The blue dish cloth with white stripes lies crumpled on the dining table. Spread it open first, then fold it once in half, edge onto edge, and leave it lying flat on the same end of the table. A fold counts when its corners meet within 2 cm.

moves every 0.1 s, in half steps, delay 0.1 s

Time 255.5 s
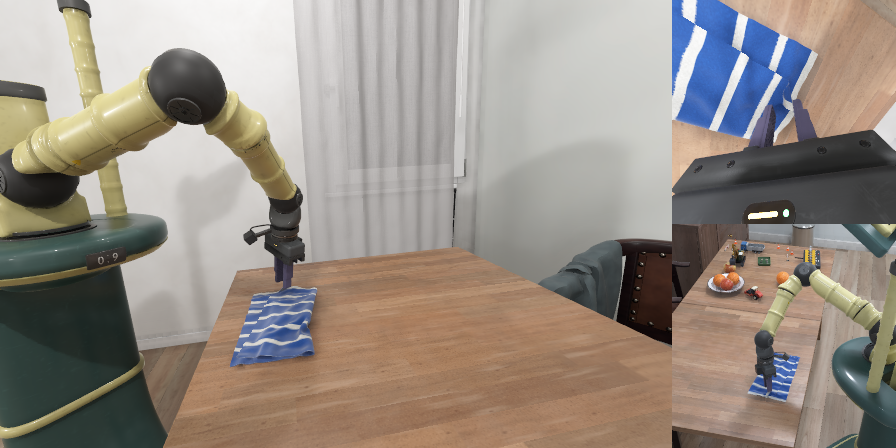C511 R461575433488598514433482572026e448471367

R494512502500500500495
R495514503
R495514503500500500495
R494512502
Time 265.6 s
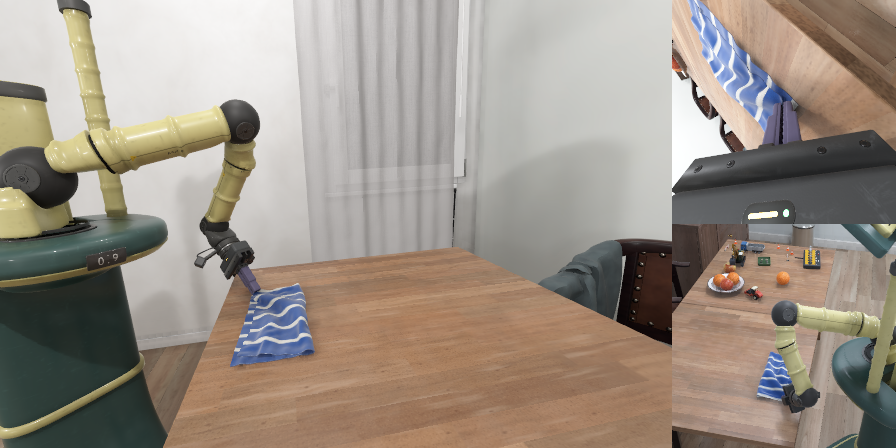C511 R442580436557568455447573543002e444474436

R503494498
R503498498
R503496498500500500504
hold
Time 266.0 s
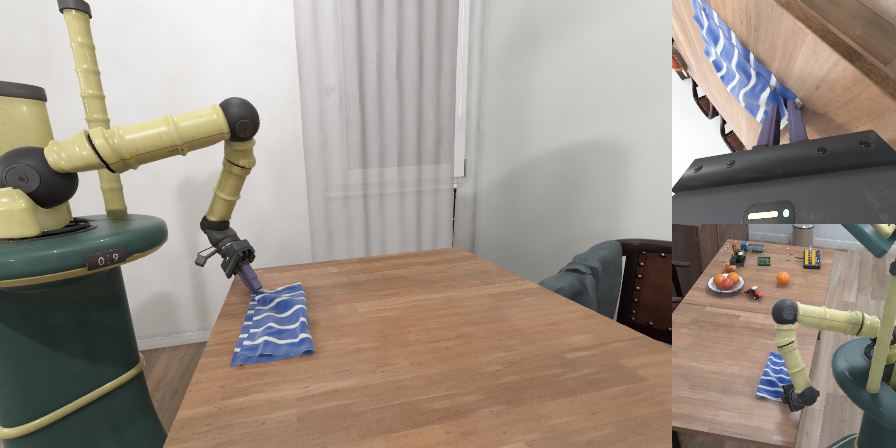C511 R443579435557568455447573543012e444473435

R497494502
R493490504
R492488506
R490488507
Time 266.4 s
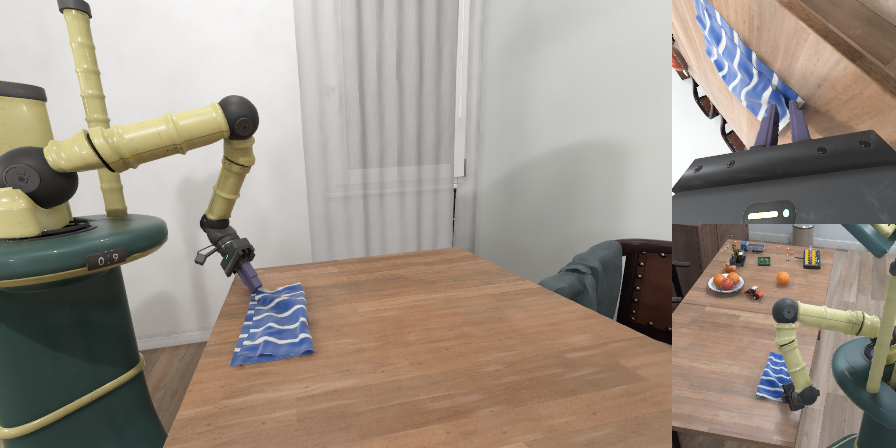C511 R443578435557568455447573543016e444472435

R488486508
R488486508501500502500
R492488506504500507500
R498492504508500512503
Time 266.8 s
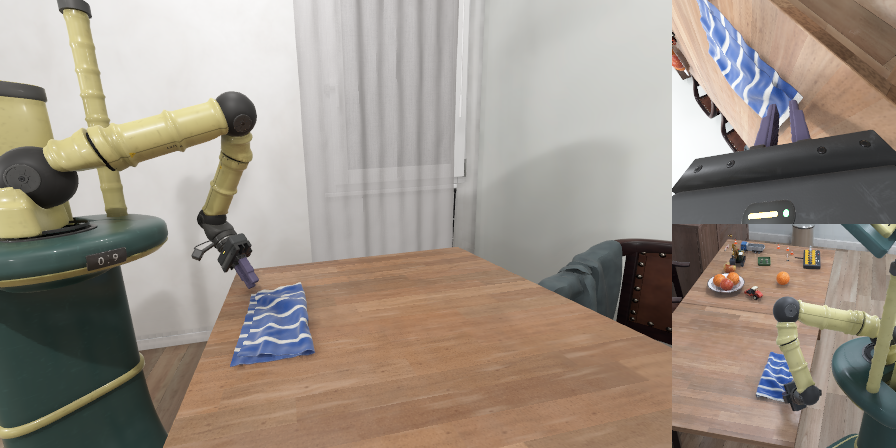C511 R440574437557569455446573543016e442469436

R500492500512500514500
R500492500513500515493
R500492500514500517500
R502494499515500519500
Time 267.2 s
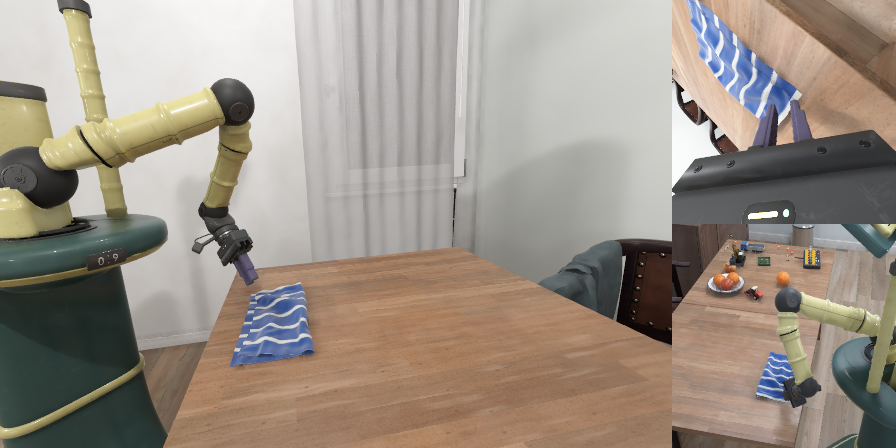C511 R440573438550577461440563549012e444464428

R503496498516500520500
R503498498516500523497
R503498498516500523500
R505498497517500522500
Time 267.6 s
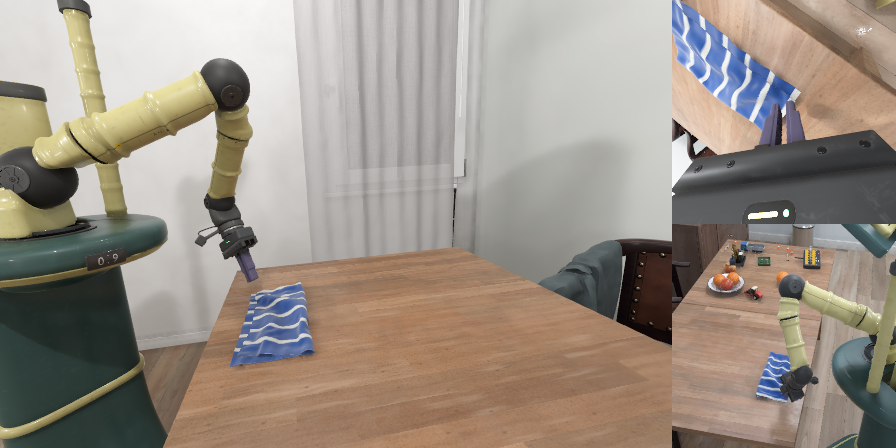C511 R441572437537588471431547555008e445458415

R507498496517500522500
R508498494516500520500
R509498496516500520500
R508498494516500520503
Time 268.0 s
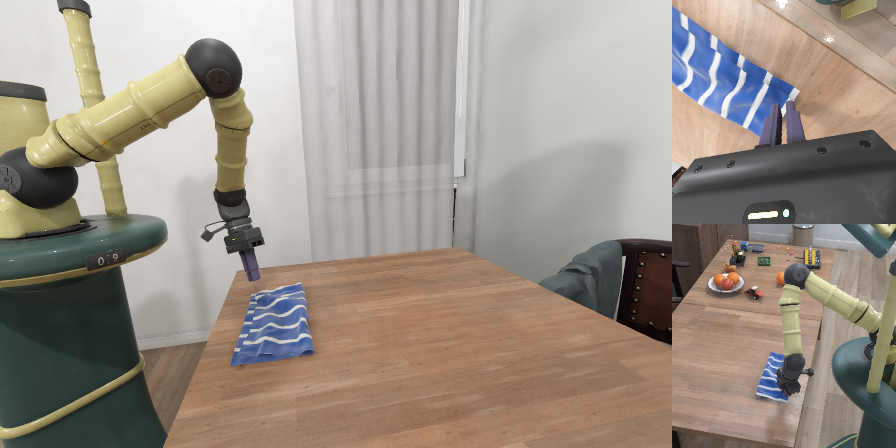C511 R443572436523596483425529560008e446455400

R512500492515500519503
R513500494514500517489
R510500493511500517500
R508500494509500513500
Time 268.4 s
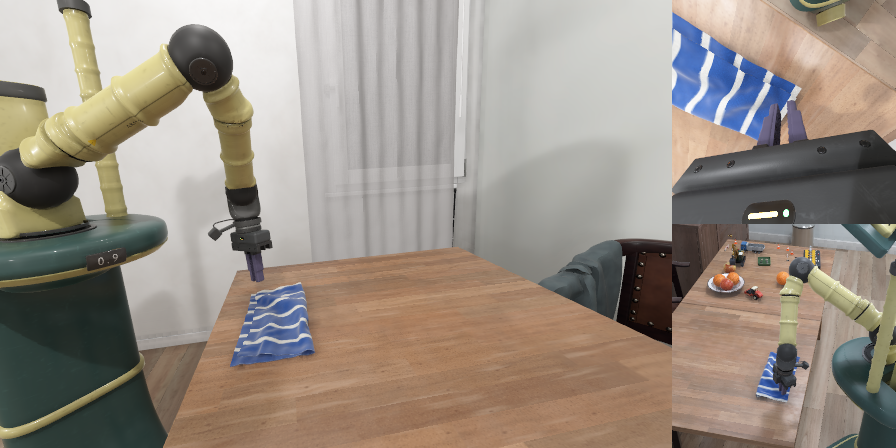C511 R445572434510599493423513562011e446455388

hold
R500498500504500502500
R498498501
R499500498500500500500
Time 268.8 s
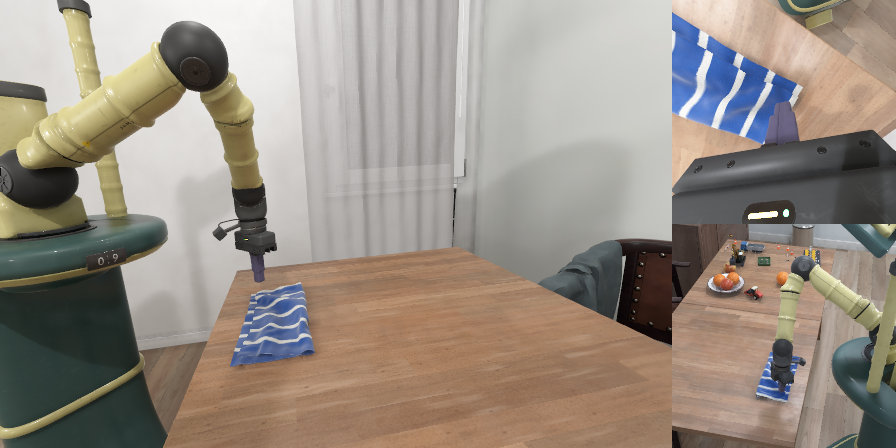C511 R446572433503600499422503563000e446456382

hold
R500500500
hold
hold
R503498505496494501514
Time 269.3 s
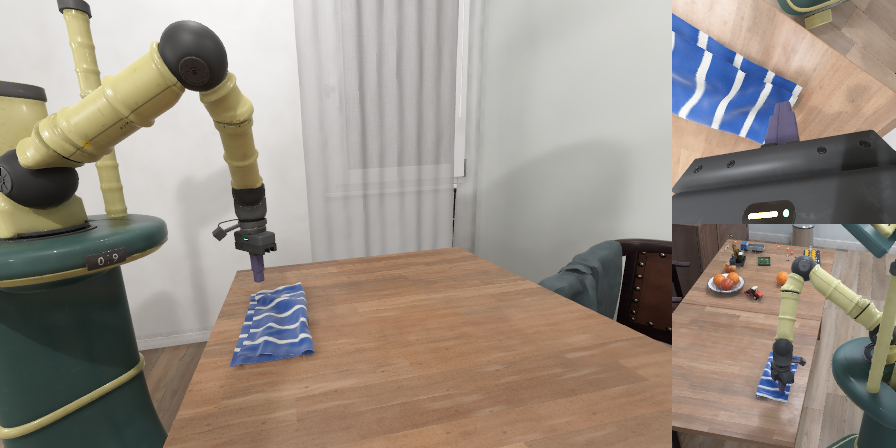C511 R446572433503600499422503563000e446456382

R507498510491488504500
R507500514489484505500
R508500516489480505508
R510500515487478506500
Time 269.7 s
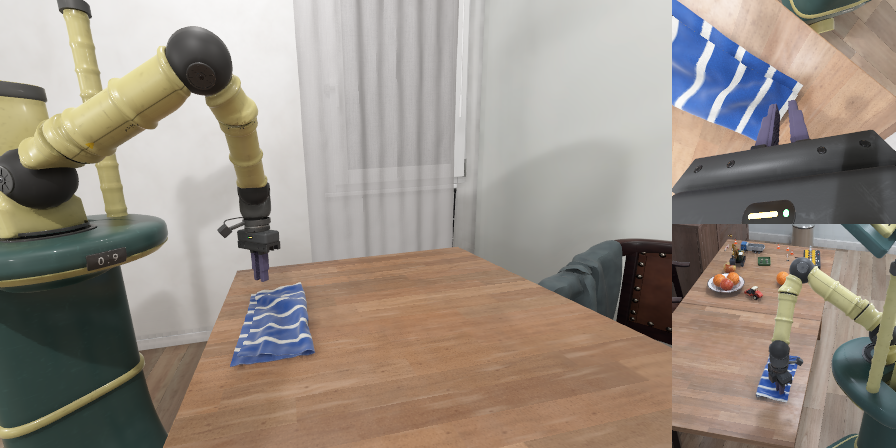C511 R447571435501600495419504558014e447458386

R510498515486478507508
R510500515486476507500
R510500515486476507510
R510498515485476506500
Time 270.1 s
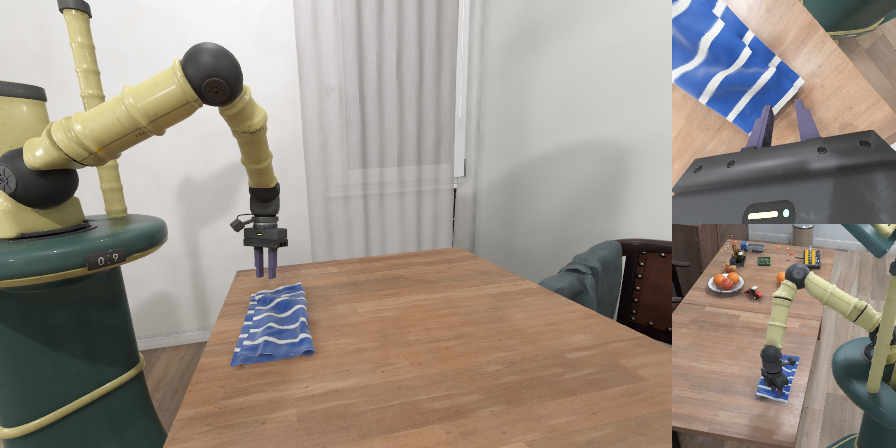C511 R450571438497599485410504543030e449461392

R510498515483474507509
R510502515482476505500
R511504512479476502509
R508506512478476500500
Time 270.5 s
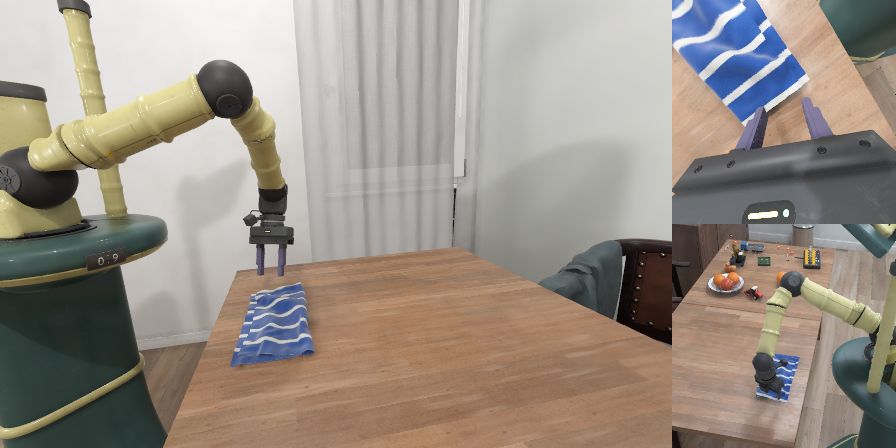C511 R453571442496596473403503525049e450465401

R508508512481478501508
R508510512481480501500
R507512510481480501507
R505514511483480500500
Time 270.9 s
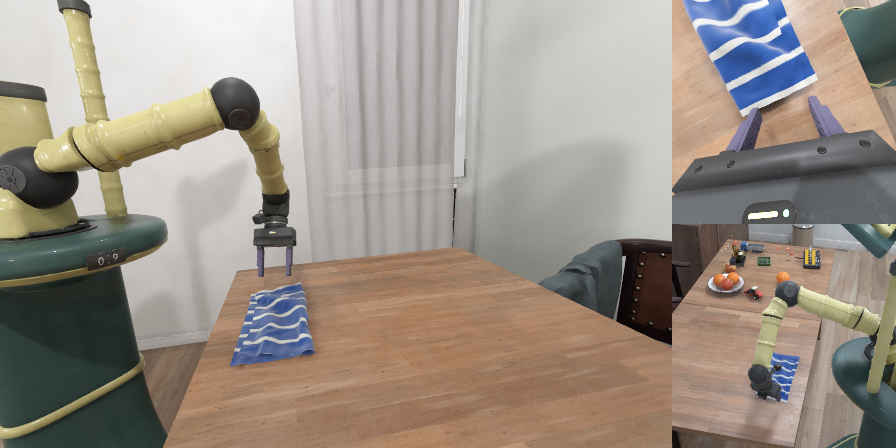C511 R455573445501590457400504506066e450470413

R504514509483482500505
R503514508486484500500
R503512508488488501500
R502506503493492500500
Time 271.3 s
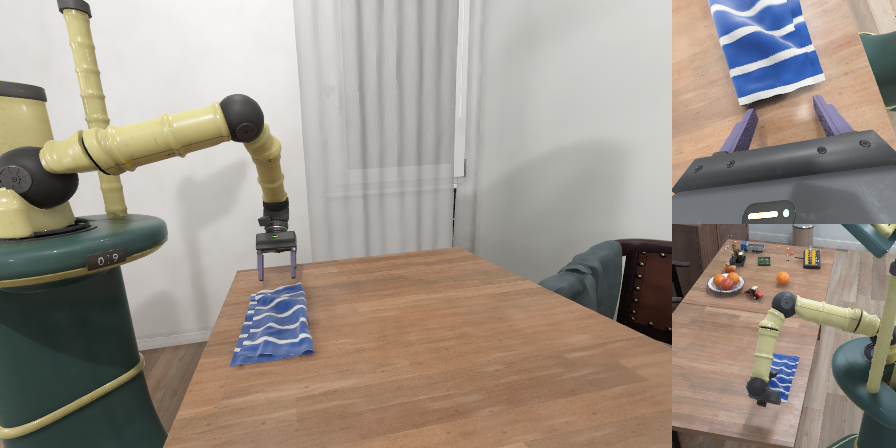C511 R456576448507584446400503491078e449475422

hold
hold
R498496497507500500504
R497492492515500497510
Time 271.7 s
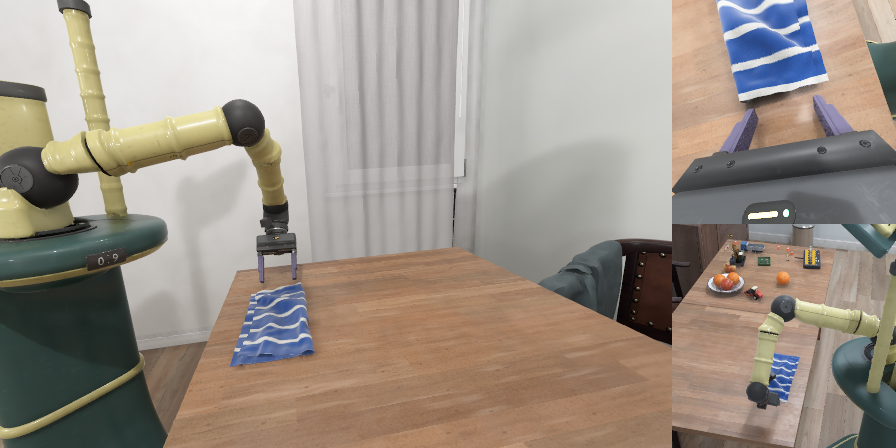C511 R457577448509582444401502488078e449477425

R498488489521500498500
R498490489523500499506
R498492489525500498500
R498494487527500496506
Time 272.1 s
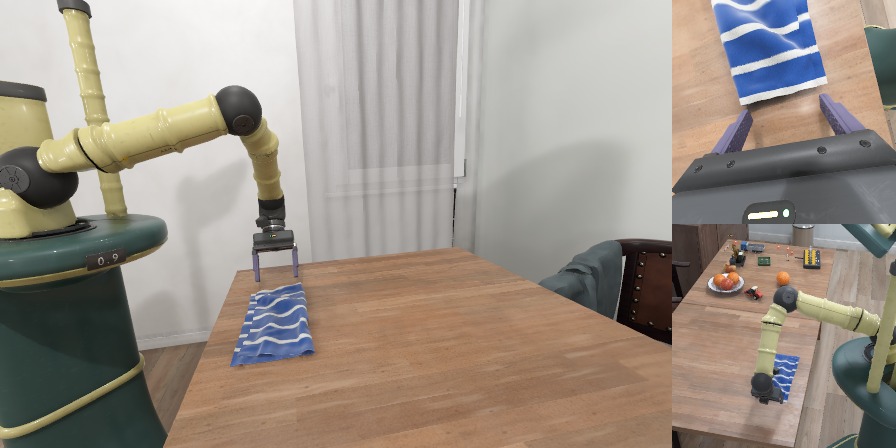C511 R456575446510589456401506488094e450470416

R497496485527500496500
R497500485528500498504
R497504485529502497500e504488432
R499506484527502496504
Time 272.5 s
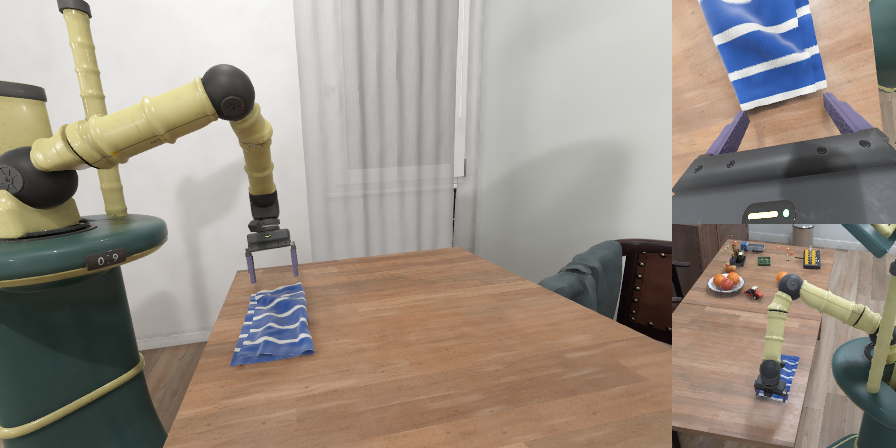C511 R455575443513596474401511490104e450465403

R499508484525502498500
R497510485525502498500
R498510487522502497500
R499510488518500498500
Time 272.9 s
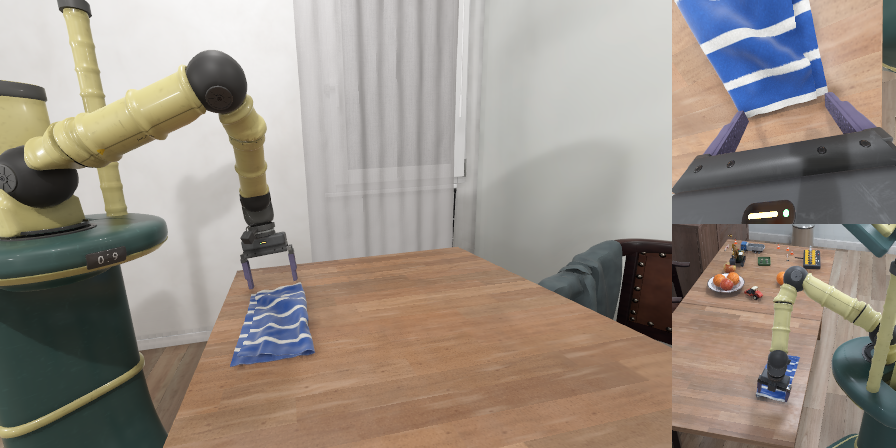C511 R455576439516598493401516494108e450464390

R500508493
R498502497503500501500
hold
hold
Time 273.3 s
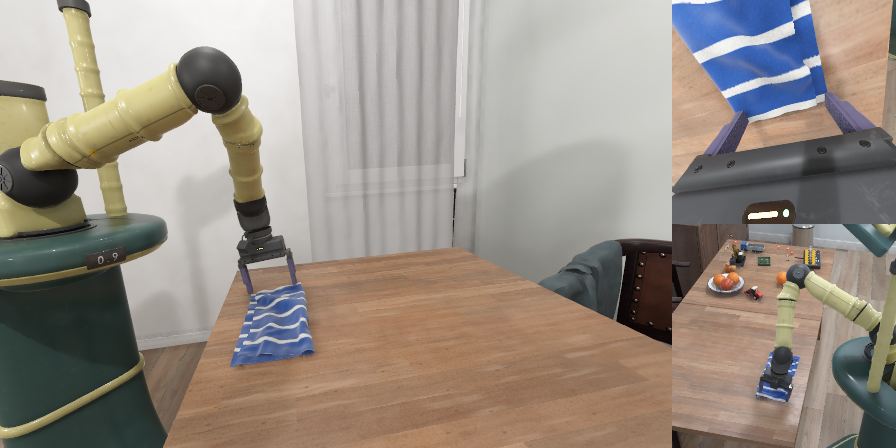C511 R454578437517599501402517495108e450465384

R500500500
R500504500
R500508500
R500508500
R498508501
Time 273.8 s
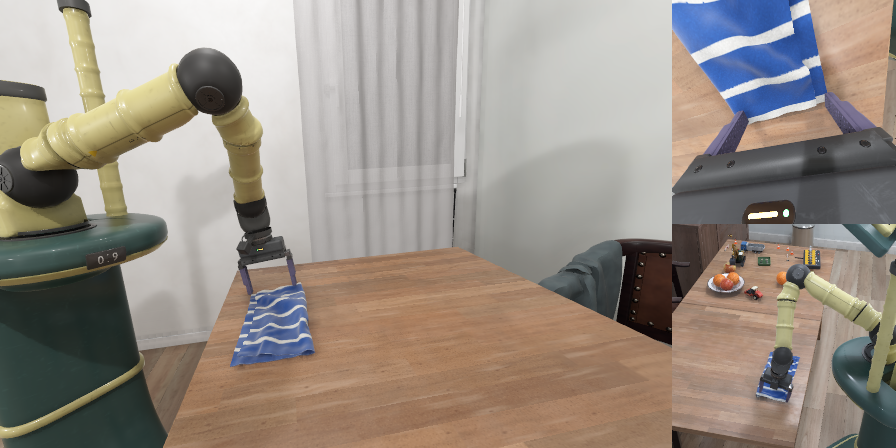C511 R454579437517599501402517496108e450466384

R498508501
R500508500
R500500500
hold
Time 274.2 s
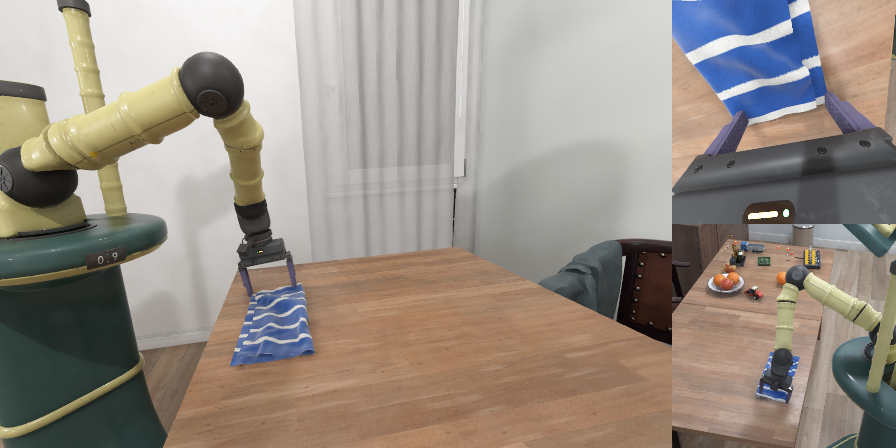C511 R454580437517599501402517495107e451467384

hold
hold
hold
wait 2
R502502499499500503500
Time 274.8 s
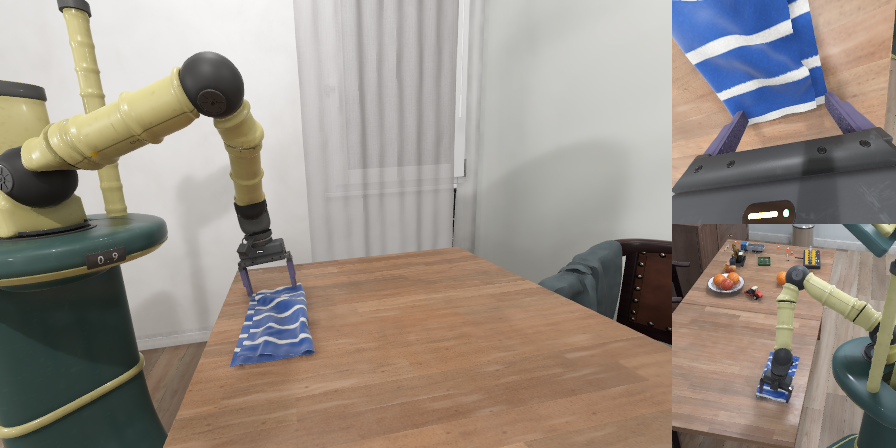C511 R454580437517599501402517496108e450467384

R502504499
R500504500501500504500
R500502500499500506497
R500502500
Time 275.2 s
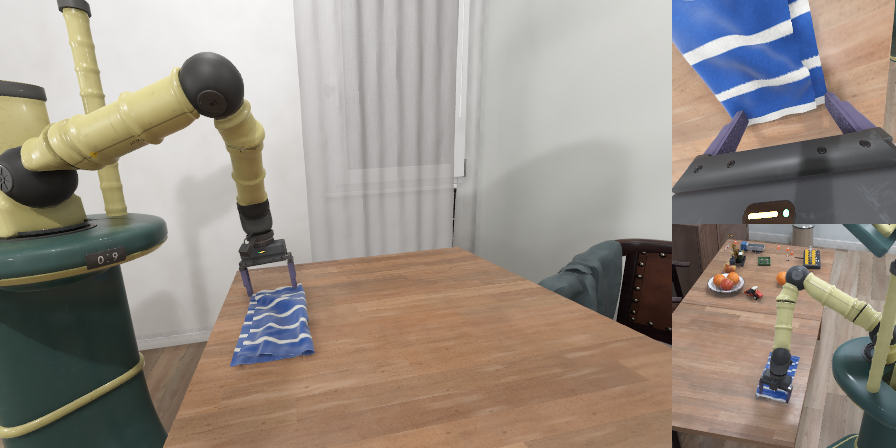C511 R454581437513599501401513496107e451467384

R497502499499500503497
R496504501501500504500
R497504499501500504497
R497502499501500504500
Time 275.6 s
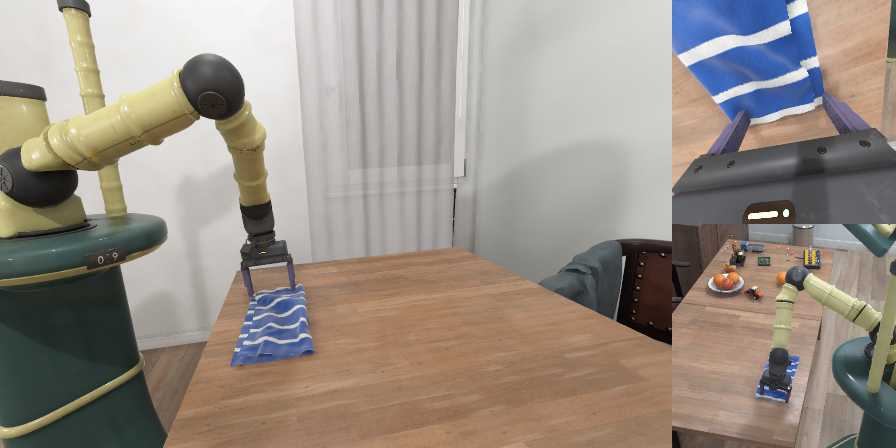C511 R454581437511599501401511496101e451467384

R497502499499500503497
R494504499499500503500
R496502501499500503500
R497502499499500503500
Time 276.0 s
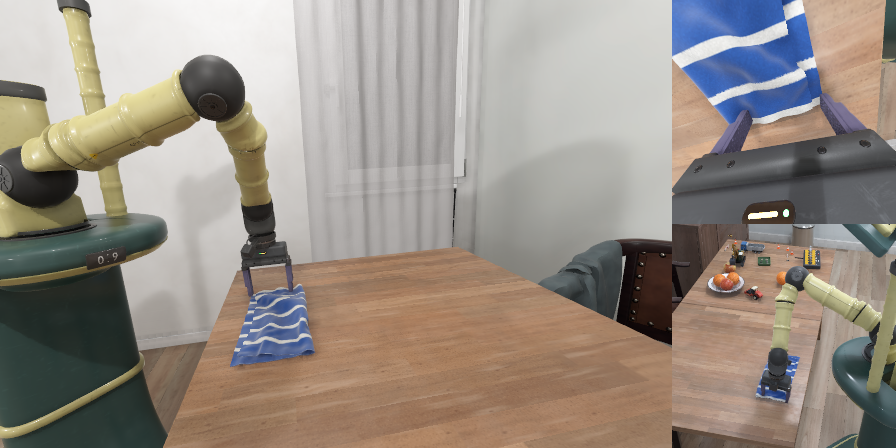C511 R453582437508600501400508495095e451468384

R500502500
hold
R500502500500500500504
hold
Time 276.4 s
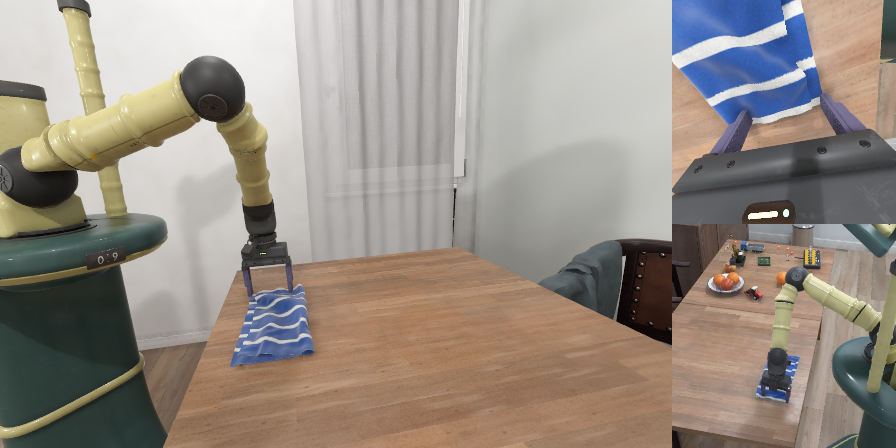C511 R453582437506600501400506495095e451468383

hold
R500500500499500498497
hold
hold
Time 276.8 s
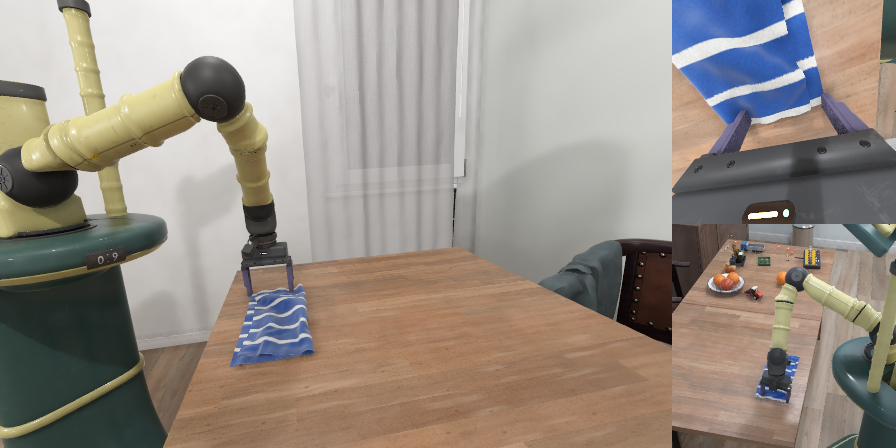C511 R453582437506600500400506495096e451469384

hold
R500488500
R500476500
R500474500500506500500
R502478499498514501500
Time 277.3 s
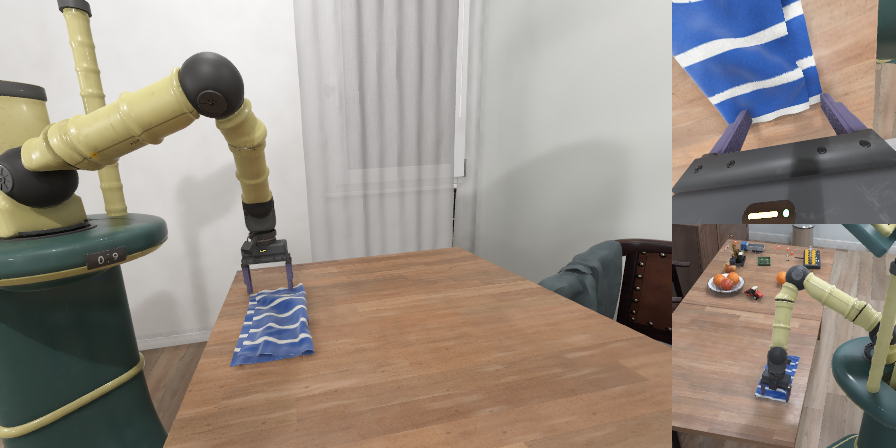C511 R453580437506600500400506495096e450466383

R504482499495518503500
R509484499494520502504
R512484499494524502500
R515484497492526503497
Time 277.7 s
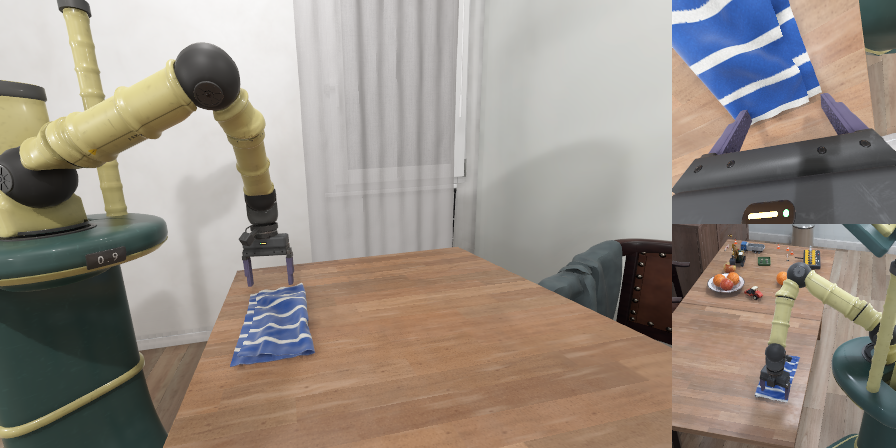C511 R454575437505600497400505508100e449463384

R519486497492526503500
R521486498493526504500
R522488497493526504500
R524490496492528503500
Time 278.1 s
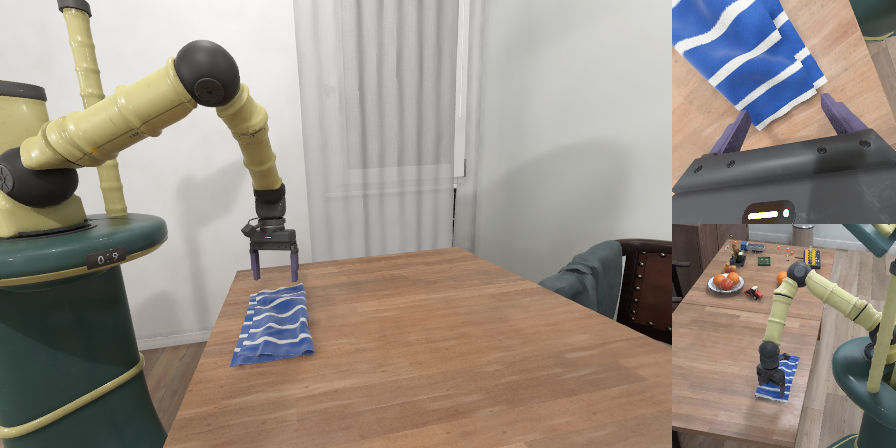C511 R458572436501600491404503527097e449462385

R524492493491528504500
R522494493491528504500
R518498490492530506500
R517500489493530507500
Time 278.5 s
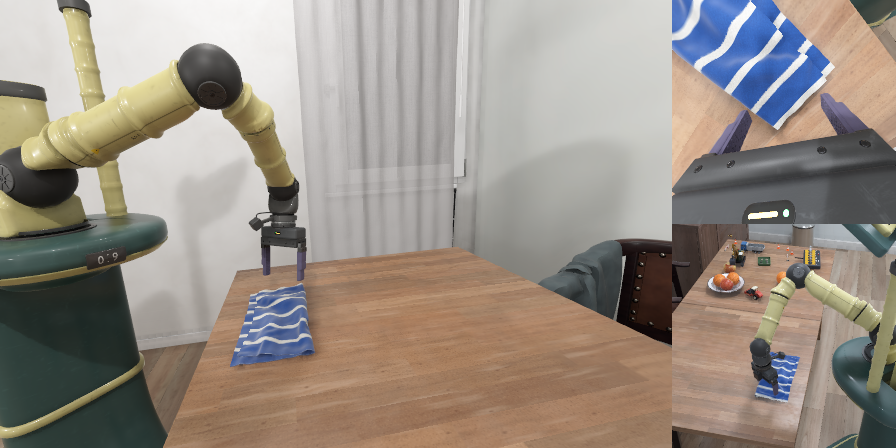C511 R462570435496599486410502544097e449463387

R515500487493528507500
R517500489494528509504
R517500489494528509500
R518500488494530509497
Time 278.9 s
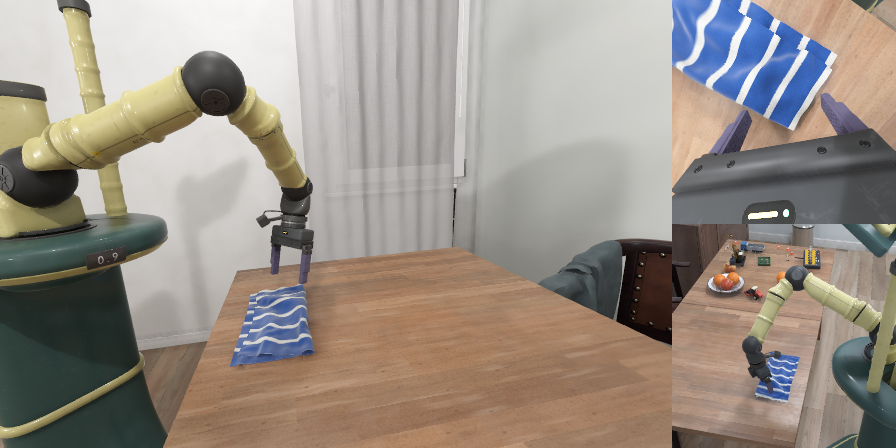C511 R465570432487598483422501563097e451466386

R517500489494528509500
R517502489494526509500
R517502489493526507500
R517502489493526507500
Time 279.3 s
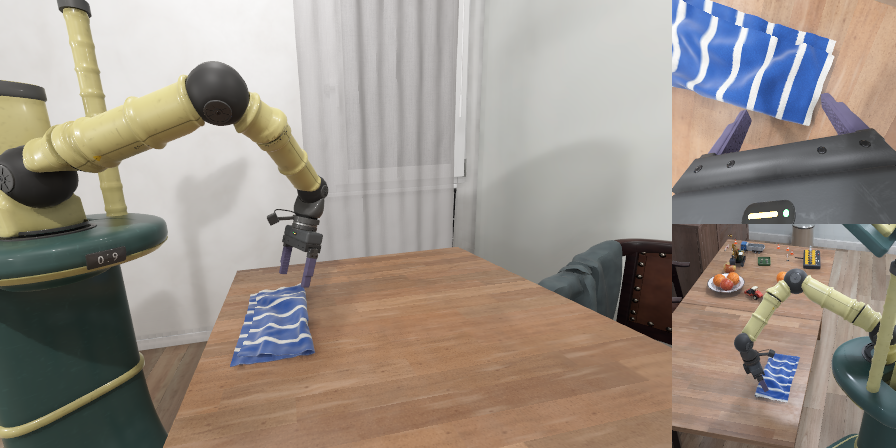C511 R469570429475595483440498580099e452470386

R517502489494526509500
R517502489494526509500
R517504489495524506500
R515504490495522506500
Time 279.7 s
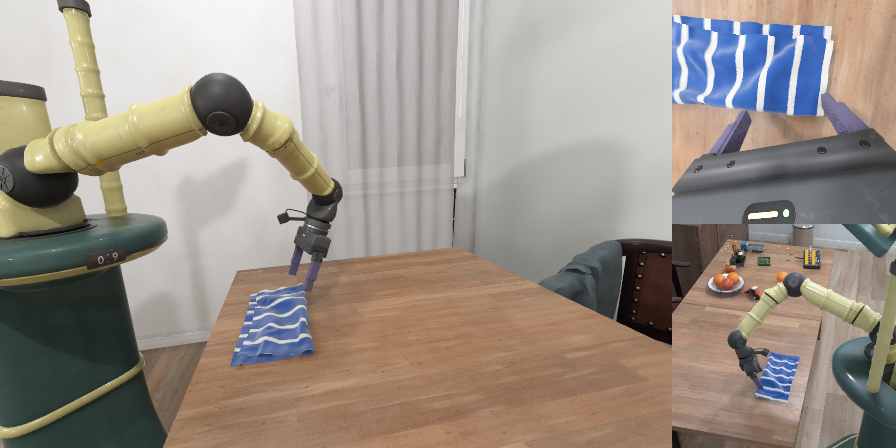C511 R473571427466593484455499589099e453475385

R515502490495520506500
R513504491495518506504
R512504492496518505500
R512504492498516504500
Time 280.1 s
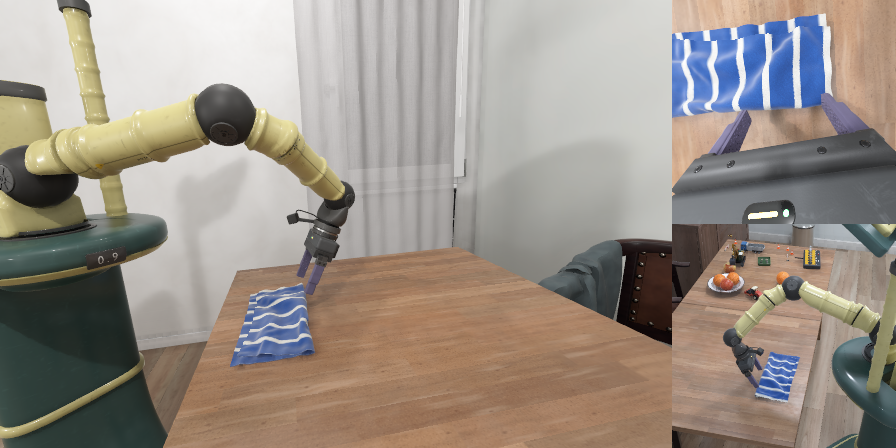C511 R476572425458590487472501596101e454479386

R507502493498510504497
hold
hold
hold
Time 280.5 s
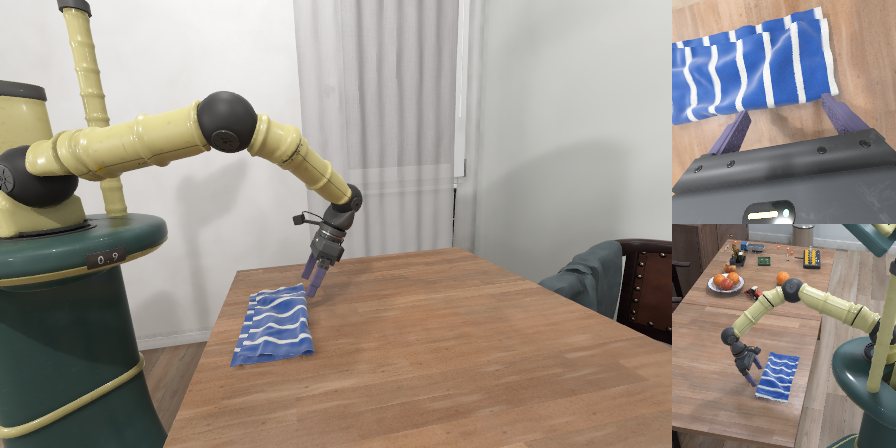C511 R478572423455589489480502598100e455481385

hold
hold
R498504501
R496508501
R494510499500502500500
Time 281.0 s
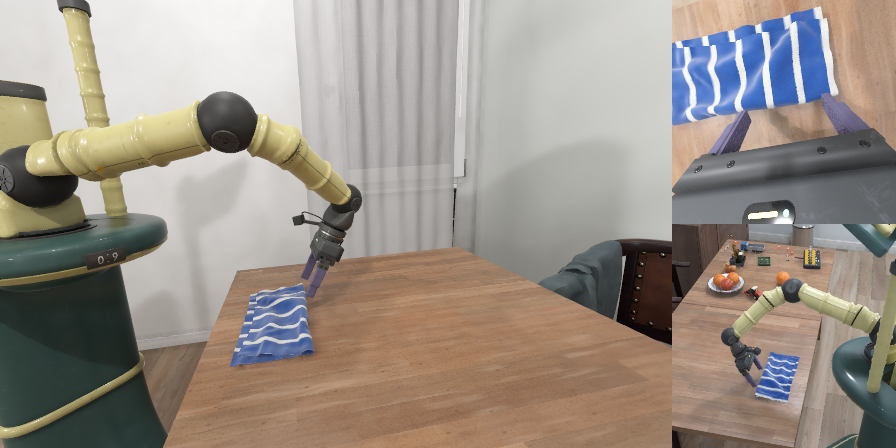C511 R477573424455589489479502598100e455481385

R494510499
R494510499500502500500
R494508499500502500500
R494508499
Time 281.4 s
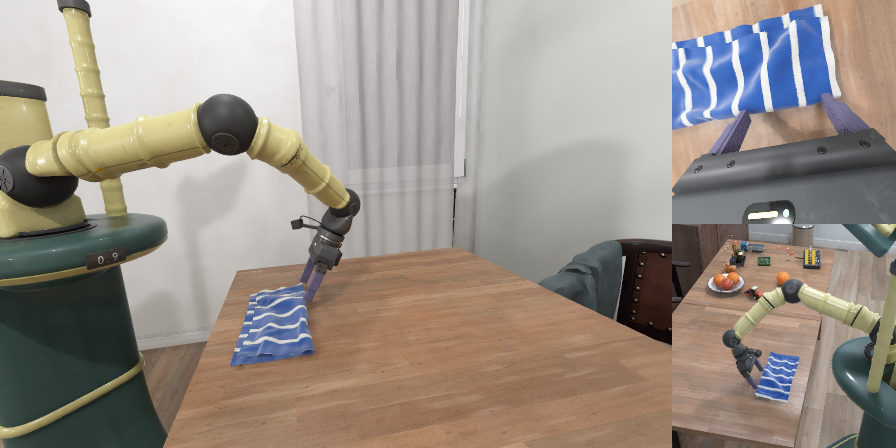C511 R476575423455589489481502598100e455482385

R493508500500502500500
R493508500
R492506498
R492506498
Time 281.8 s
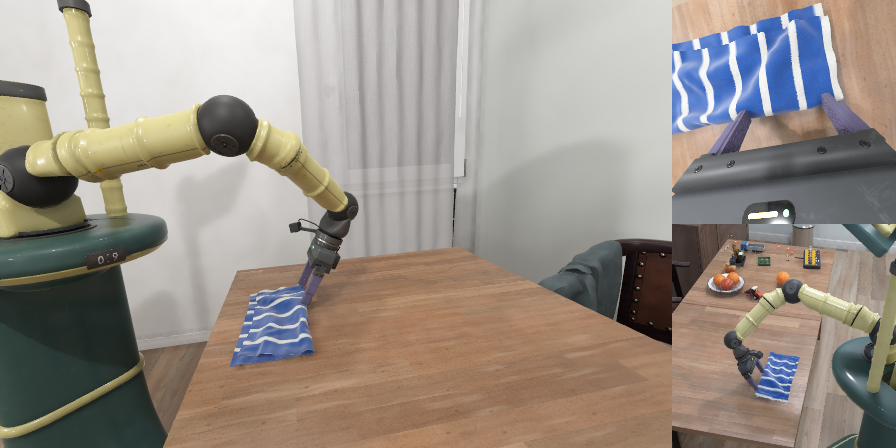C511 R475577423455589490482502598100e455483384

R490506500
R490506500
R492506498
R494508499
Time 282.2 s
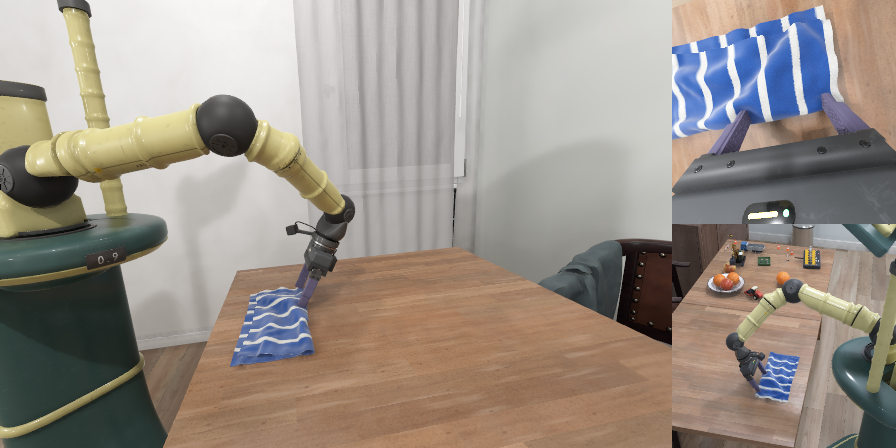C511 R473578423455589490482502598100e455483383

R493508500
hold
hold
hold
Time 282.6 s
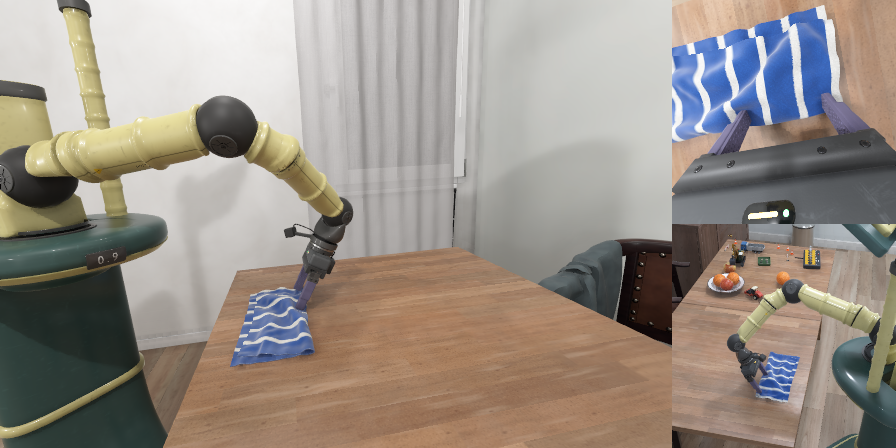C511 R472580423455589490482502598100e455483383

R500500500
R498504501
R497506499
R497506499
R500506500
R500506500
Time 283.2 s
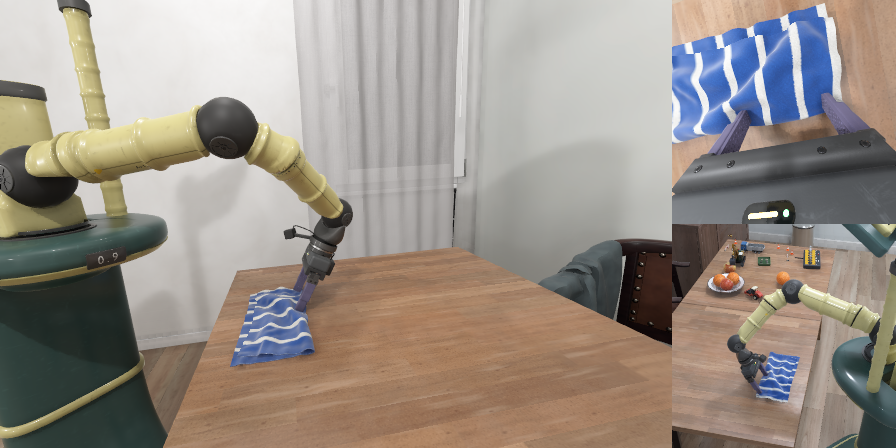C511 R471581423455589490482502598099e455484383

R500500500
hold
hold
hold
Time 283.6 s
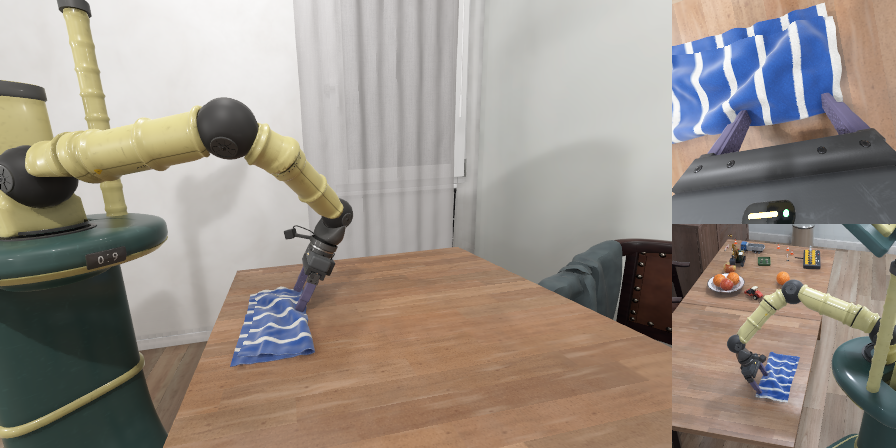C511 R471581423455588490482502598100e455484383

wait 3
R497502499
R497504499
hold
hold
R497504499
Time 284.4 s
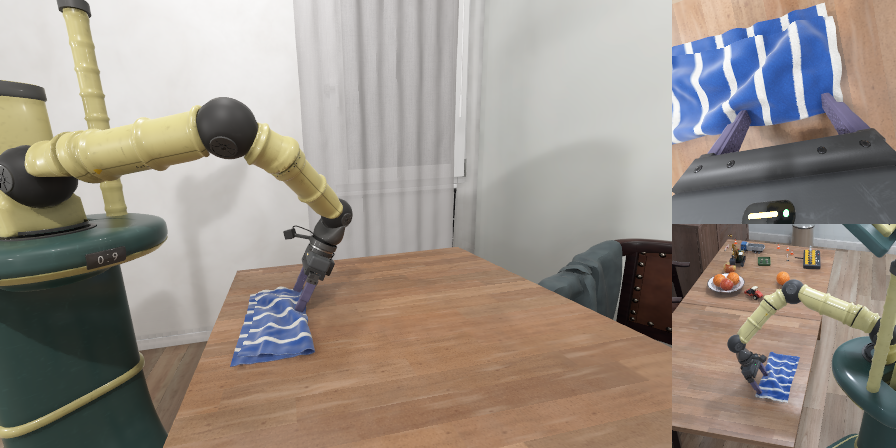C511 R471581423455589490482502598100e455484383

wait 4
R502492499
R506482501500500500497
R507478503501496497500
R505480504502490496496
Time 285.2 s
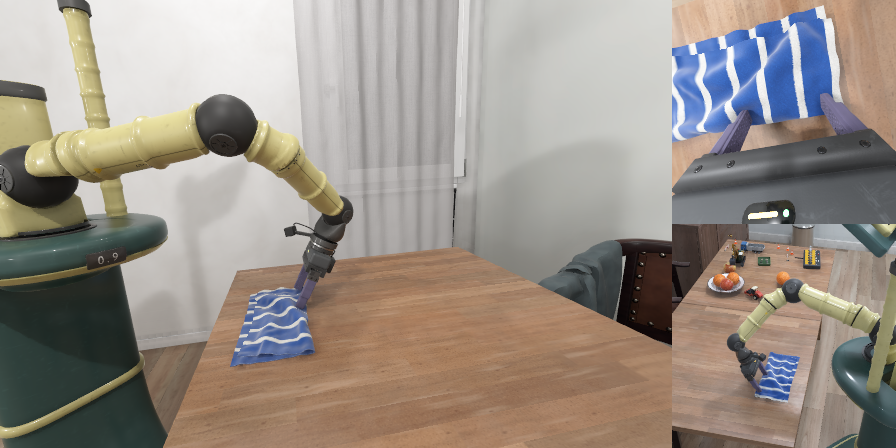C511 R472578423455589490482502598097e455483383

R503484505504484495500
R503486505504480492494
R501488504504478492500
R497490507504478492493
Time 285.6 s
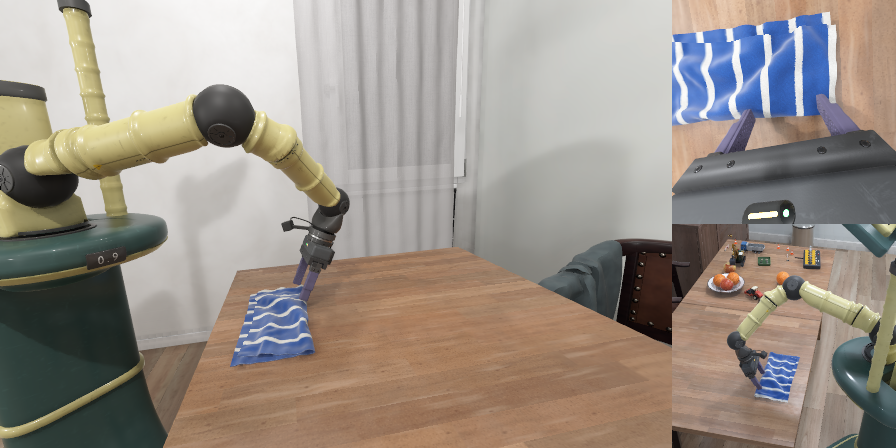C511 R473575424460591487471501596086e454479384

R496490508504476492500
R496490508505474489494
R494492509505474489500
R495492511506474491493
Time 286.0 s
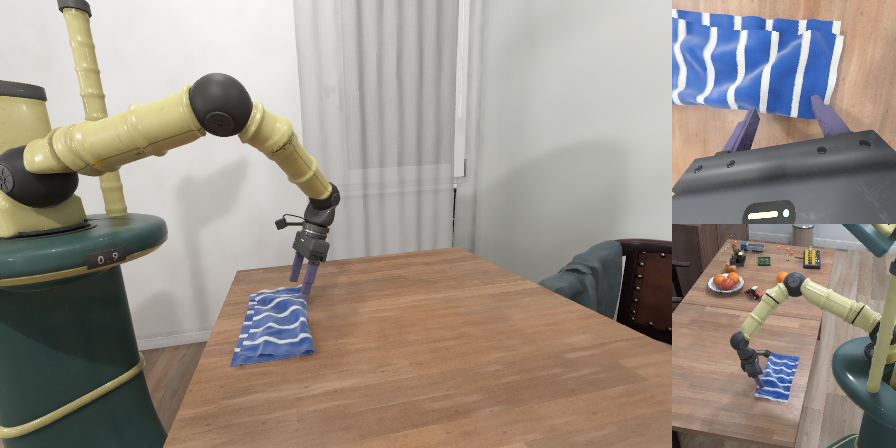C511 R472573426470594483452501588073e453475384

R495494511504474492500
R494494509505472489493
R492496510505472489500
R495498511506472491493
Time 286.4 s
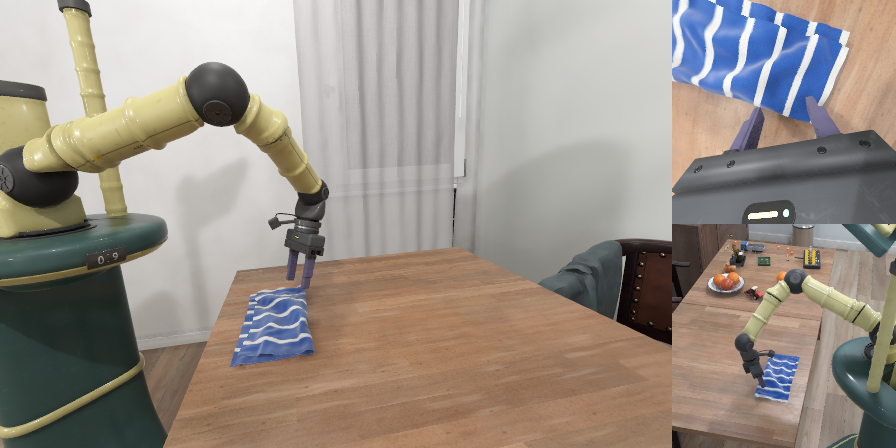C511 R471572428481596482435502576059e452470385

R498500511508472494500
R497500509508472497493
R495500511508472497500
R495500511508470497494
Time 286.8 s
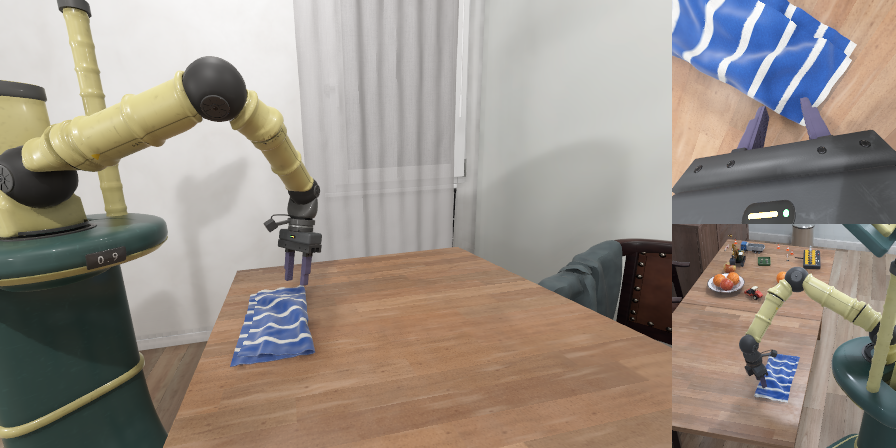C511 R471572430488598483422501563045e451468385

R495500511508470497500
R495500511508472497493
R495500511508474497500
R497502509508474497494
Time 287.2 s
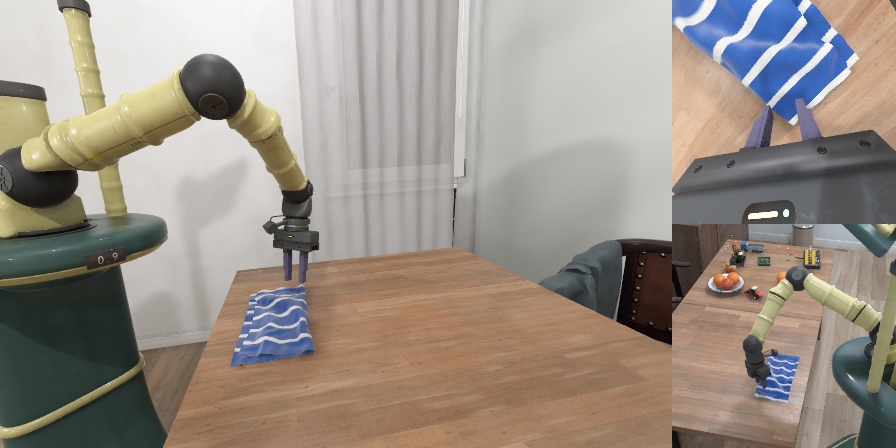C511 R470572433494599487409500541032e451468384

R496502508508472497500
R494504509508474497495
R495504511508476497500
R497502509506476498495
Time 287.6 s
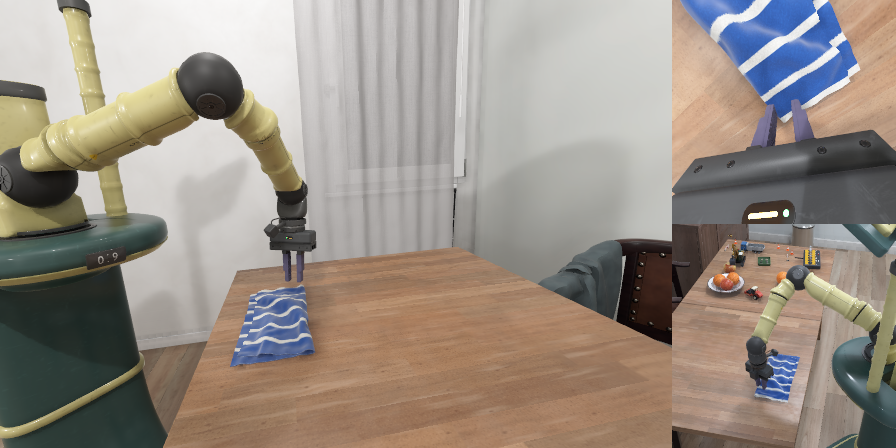C511 R469573435499600492403501523022e451468382

R497502509506476498500
R496504508506478498495
R497504507506480498500
R497502507506480498497
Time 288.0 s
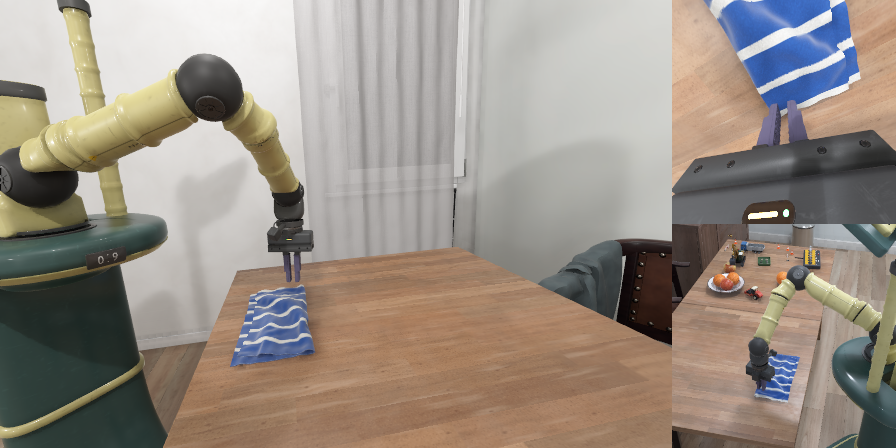C511 R469574436501600496400501507012e451469381

R497504507506482498500
R497504507503484498500
R498502504502490499500
hold
